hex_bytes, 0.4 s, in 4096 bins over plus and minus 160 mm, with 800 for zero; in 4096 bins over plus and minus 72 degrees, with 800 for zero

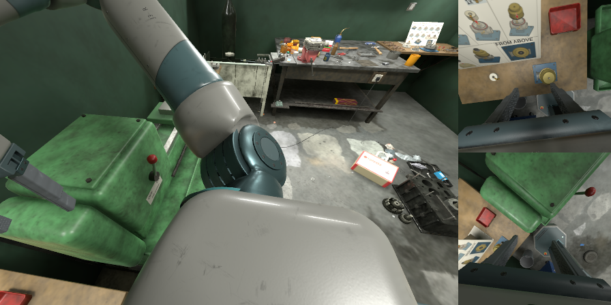R -359 302 118, -1 100 -1, 92 2 40, 90. L -497 509 -240, 0 100 -1, 12 1 99, 84. Base. Head -80 48. Camera 1566, 0 74 67, 100 0 0

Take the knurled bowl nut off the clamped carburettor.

B5BB088177FC802CC54C68008057FF80080080057C800800800800800
